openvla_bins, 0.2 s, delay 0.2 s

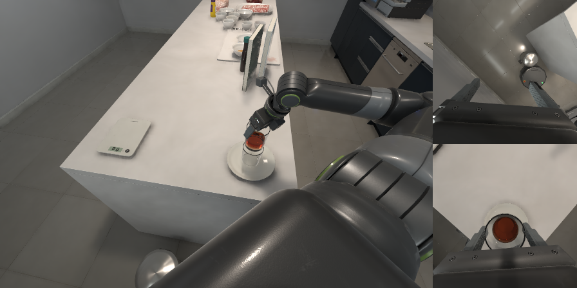R 140 -50 625, -20 39 90, 82 -44 37, 79. L -763 179 54, 0 64 77, 82 -44 37, 110. Camera 637, 0 -64 -77

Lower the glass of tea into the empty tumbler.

128 128 128 128 128 128 165 128 128 128 128 128 128 255
